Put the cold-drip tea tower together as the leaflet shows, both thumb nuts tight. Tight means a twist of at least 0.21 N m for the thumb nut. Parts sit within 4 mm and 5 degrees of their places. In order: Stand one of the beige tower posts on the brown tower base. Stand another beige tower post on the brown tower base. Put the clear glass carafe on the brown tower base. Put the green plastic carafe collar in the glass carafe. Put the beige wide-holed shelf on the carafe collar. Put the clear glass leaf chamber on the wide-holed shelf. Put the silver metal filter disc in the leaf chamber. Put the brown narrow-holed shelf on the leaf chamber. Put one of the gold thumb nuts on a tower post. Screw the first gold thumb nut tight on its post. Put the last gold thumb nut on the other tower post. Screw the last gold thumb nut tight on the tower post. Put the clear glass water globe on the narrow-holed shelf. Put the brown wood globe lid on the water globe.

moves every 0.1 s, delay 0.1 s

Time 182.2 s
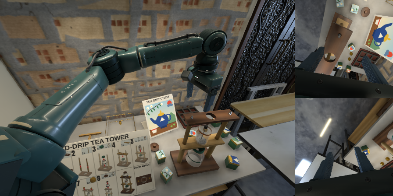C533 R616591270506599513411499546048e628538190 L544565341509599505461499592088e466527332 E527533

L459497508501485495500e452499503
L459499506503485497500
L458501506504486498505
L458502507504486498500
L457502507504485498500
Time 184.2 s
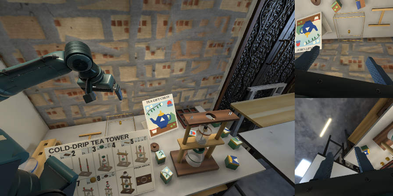C533 R616591270506599513411499546048e628538190 L453567353503589546400500507108e385540301 E527533

L492500501
L496500501500499500500
hold
hold
hold
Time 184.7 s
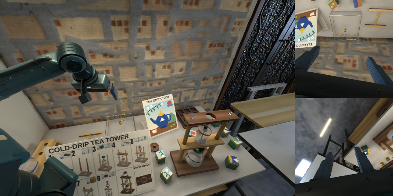C533 R616591270506599513411500546048e628538190 L449568353502588547400501502108e383541297 E527533

hold
hold
L501500500
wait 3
B501498502
B504493507
B508487515
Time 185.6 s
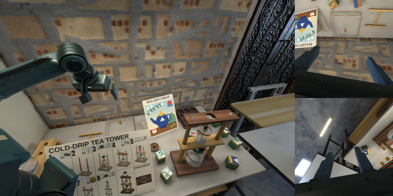C533 R616591270506599513411500546048e628538190 L449568353502588547400501502108e383541298 E527533

B511480523
B514474529
B517470533
B519469536
B519468536
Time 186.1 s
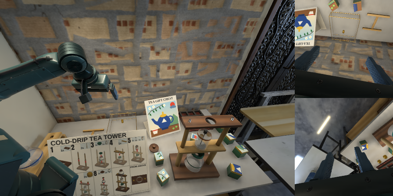C533 R616591270506599513411500546048e625538188 L449568353502588547400501502108e382541299 E527533

B518469535
B517472532
B514476528
B511480523
L499500500 B508486516
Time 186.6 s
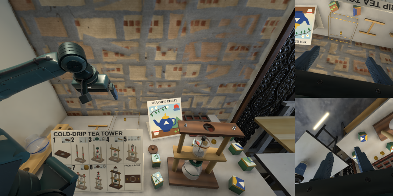C534 R615591270506599513411499546048e626538189 L449568353502588547400501502108e382541298 E527533

B504494507
hold
B500500500
B500498502
B501497503
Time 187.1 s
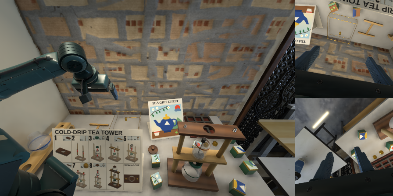C533 R616591270506599513411500546048e628538190 L450568353502588547400501502108e383541298 E527533

B502496504
B503496505
B503495506
B503494506
B503494507
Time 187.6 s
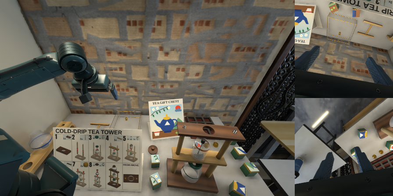C534 R616591270506599513411500546048e627538189 L449568353502588547400501502108e383541298 E527533

B504494507
B504493508
B504492509
B504492509
B505491509
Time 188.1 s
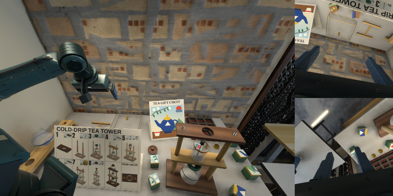C533 R616591270506599513411500546048e627538189 L449568353502588547400501502108e383541298 E527533

B505491510
B505491510
B505491510
B505491510
B505491511
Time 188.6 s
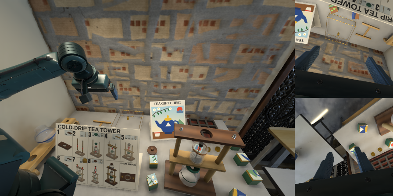C533 R616591270506599513411500546048e628538190 L449568353502588547400501502108e383541298 E527533

B505491511
B505491510
B505491510
B505491510
B505492509
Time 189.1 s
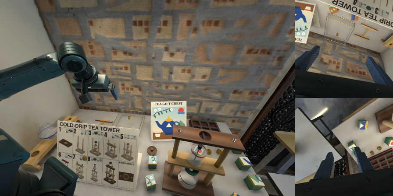C533 R616591270506599513411500546048e627538189 L449568353502588547400501502108e383541298 E527533

B504492508
B504493508
B504493508
B504494507
B503494506
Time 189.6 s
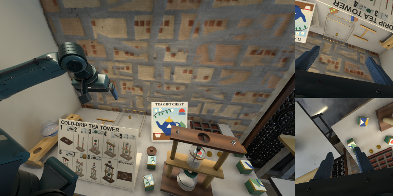C533 R616591270506599513411500546048e627538189 L449568353502588547400501502108e383541298 E527533

B502495506
B502496505
B502497504
B502497503
B500501499
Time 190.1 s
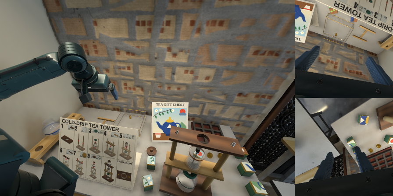C533 R616591270506599513411500546048e627538190 L449568353502588547400501502108e383541298 E527533

B498508492
B497512488
hold
hold
hold
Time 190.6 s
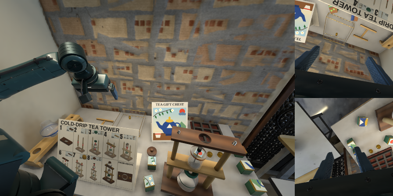C534 R616591270506599513411500546048e628538190 L450568353502588547400501502108e384541298 E527533

hold
hold
hold
hold
hold
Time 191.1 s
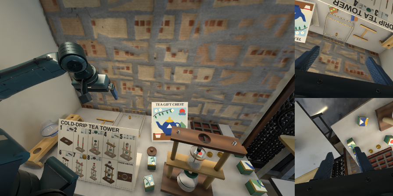C533 R616591270506599513411500546048e628538190 L449568353502588547400501502108e383541298 E527533

hold
hold
hold
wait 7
B500501499
B499503497
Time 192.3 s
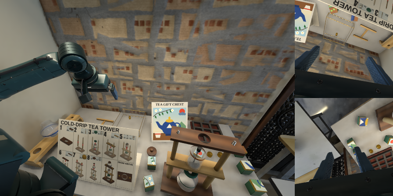C533 R616591270506599513411500546048e628538190 L449568353502588547400501502108e383541298 E527533

B498504495
B497505496
B500500500
E492500
E472500
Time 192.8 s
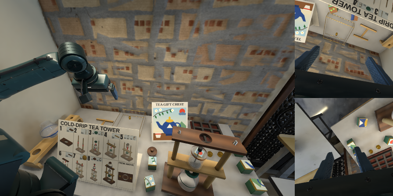C533 R616591271506599513411500546048e628538190 L449568353502588547400501502108e383541298 E527533

E442500
E410500
E382500
E361500
E350500
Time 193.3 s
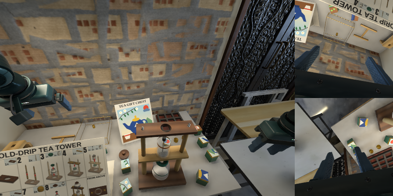C533 R588591314500599514400500506048e632538246 L403568322482588544408501462108e364541245 E503533

E348500
E356500
E373500
E399500
E431500
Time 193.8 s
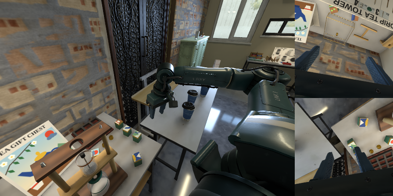C533 R508591352491599511421500439048e587538329 L364568235458588521456501410108e387541152 E462533

hold
hold
hold
hold
hold
hold
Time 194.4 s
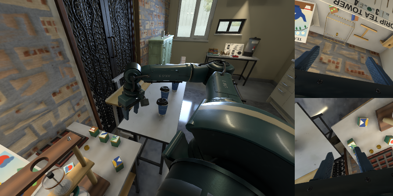C533 R478591351489599508438500422048e560538347 L366568203454588511479501402108e408541127 E448533

hold
B500499503
B500495512
B499489525
B499482539
B499476551
B499472561
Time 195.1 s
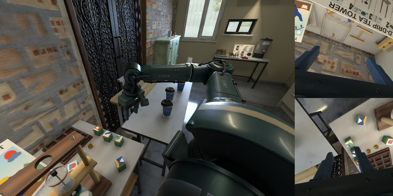C533 R478591351489599508438500422048e560539348 L366568203454588511479501402108e408541127 E448533

B499470567
B500468571
B500467573
B500468571
B500470567
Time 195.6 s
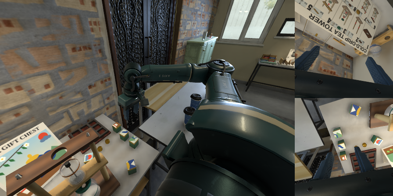C533 R478591351489599508438500422048e557538351 L366568203454588511479501402108e412541126 E448533

B500473560
B500477551
B500482539
B499488527
B499494513
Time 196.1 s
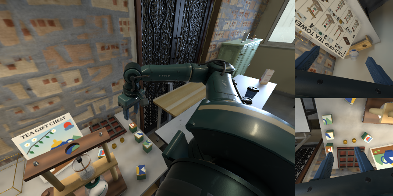C534 R478591351489599508438499422048e558538349 L366567203454588511479501402108e410541126 E448533

hold
hold
hold
hold
hold
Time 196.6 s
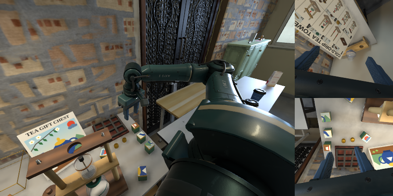C533 R478591351489599508438500422048e560538347 L366568203454588511479501402108e408541127 E448533

E512505
E539515
E572529
E599539
E611544
E603541
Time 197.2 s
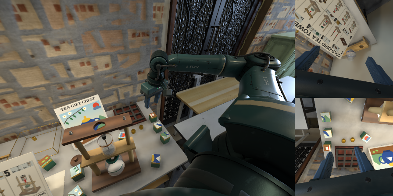C539 R510589353491599511420500439048e588536329 L364565238458588522455501411108e386539154 E462539

E577531
hold
hold
hold
hold
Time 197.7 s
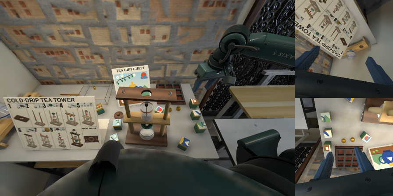C548 R556586341496599514403500474048e619533290 L377562290469588536425501434108e366535204 E485548

hold
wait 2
R499501501500501500500
R499502503500502500500
R498505505499504500500
R496507508498507500500
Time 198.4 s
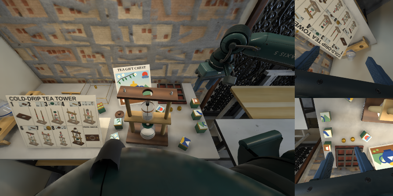C548 R556586341496599514403500476048e619533290 L378562290470588536424501435108e366535205 E485548

R494510511498509500500
R492512514498511500500
R491513517498514500500
R490514519497515501500
R490516520497516501500
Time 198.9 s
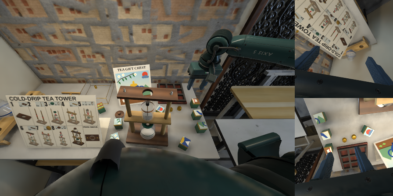C548 R552592349499600509400499498048e614532298 L378562290470588536424501435108e366535205 E485548

R490517520497516500500
R491517519497516500500
R491517518498516500497
R491518516498516500500
R491520514497516500500
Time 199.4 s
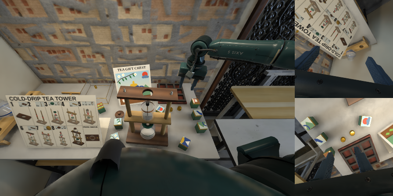C548 R547601359500600504403499526047e604534308 L378562290470588536424501435108e366535205 E485548

R491523514498514501500e481505515
R491526514499510501500
R490532512499506500500
R490539510
R493542507
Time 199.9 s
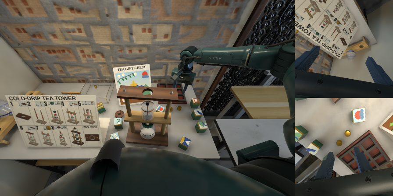C548 R541617367500600499412501548045e593538316 L378561290470588536424501435108e366535205 E485548

R495543503
R496543500
R495542499
R496538500
R498533501
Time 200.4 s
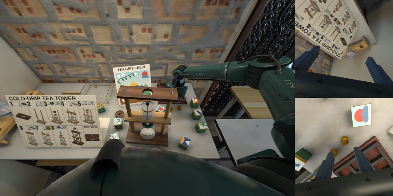C548 R538641368500600499412501547045e585549320 L378561290470588536424501435108e366535205 E485548

R498526500
R498519500
R499513500
R499507500
R500503500
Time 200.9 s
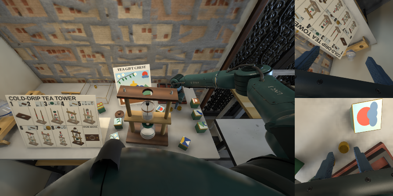C548 R538652368500600499412501547045e580557320 L378562290470588536424501435108e366535205 E485548

hold
hold
hold
R500504500
R500509500
R500512499
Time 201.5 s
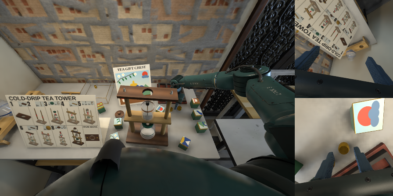C548 R538653368500600500412500547045e579558320 L378562290470588536424501435108e366535205 E485548

R500511499
R500509500
R501506500
R501505500
R500506500
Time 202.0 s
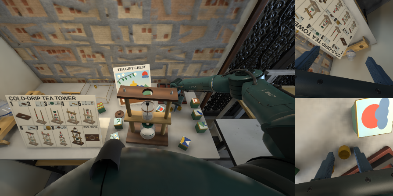C548 R538659367500600500412500547045e577561320 L378562290470588536424501435108e366535205 E485548

R500506500
R500505500
hold
hold
hold
R500500500500500501472
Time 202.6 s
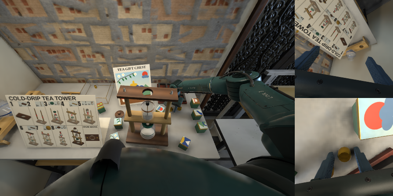C548 R538661367500600500412501547045e576563320 L378562290470588536424501435108e366535205 E485548

hold
hold
hold
hold
hold
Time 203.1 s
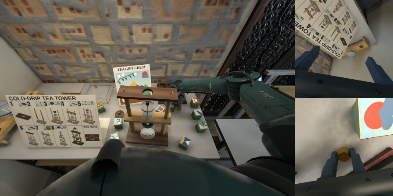C548 R538661367500600500412500547028e576563320 L378562290470588536424501435108e366535205 E485548

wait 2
R500498500
R500495500
R500488500
R500482500e506485502
R501475501
R500470500
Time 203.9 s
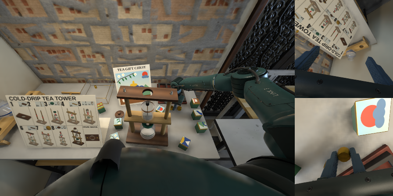C548 R538656367500600500412500547028e578560320 L378562290470588536424501435108e366536205 E485548

R501464499500498500500
R500459498500496500500
R500456498500494499500
R500456497500493499500
R500456497499493500500
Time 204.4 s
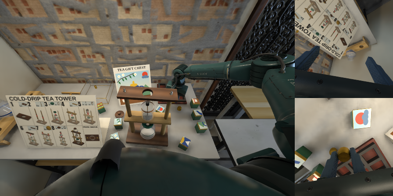C548 R538634367500600501409500541028e586548319 L378562290470588536424501435108e366535205 E485548

R500457498499493500500
R500457499500493500500
R499457499500493500500
R498456498500494500500
R497456497499494499500e502480498
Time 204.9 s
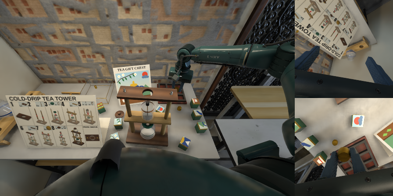C548 R538612366500600501404500529028e592538317 L378562290470588536424501435108e366535205 E485548

R494456496499493499500e501480498
R491457494500492500500e499481499
R490462493500490500500e500485498
R490468492500488500500
R488473492500486500500
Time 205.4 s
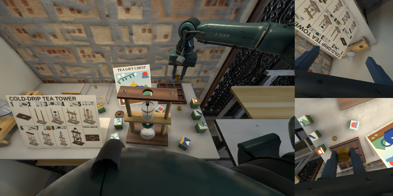C548 R534587362500600500401500513028e593528316 L378562290470588536424501435108e366535205 E485548

R486476492499484500500
R485477492499483499500
R484478491500484500500
R482479490500484500500
R482480489500483500500
